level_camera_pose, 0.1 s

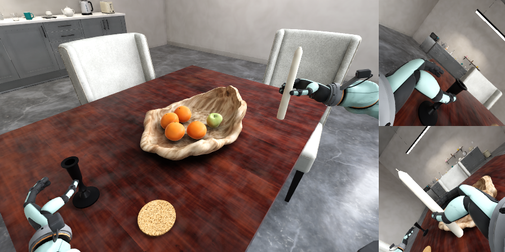R 274 224 504, -90 -1 -43, -43 -2 90, 15, tips 14 22 105, 18 50 105, 3 50 105. L -305 372 304, 6 -1 100, 100 0 -6, 58, tips 13 -4 104, 17 -74 106, 4 -75 105. Camera 496, 0 56 83, 100 0 0
R568556376410499457457498590015t500500500i500500500m500500500 L424593326506499600600500494058t500500500i500500500m500500500

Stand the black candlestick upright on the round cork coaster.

R569556376410499457457498590000t501510497i500495499m500496498 L424593326506500600600500494058m499500500
